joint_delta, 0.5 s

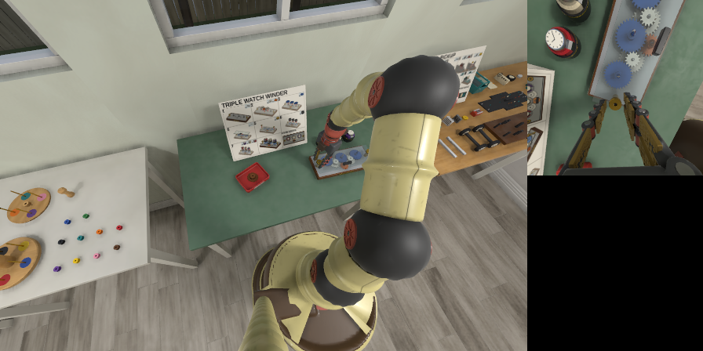R joints 15 12 37 96 1 34 -135, 528 -134 79, 0 0 -100, -87 -49 -1, 36. Torso joints 254. Base. Camera 42 184 887, 47 -4 -88, -9 -100 0

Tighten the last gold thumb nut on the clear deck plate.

R499503500497498504270500 B500500500
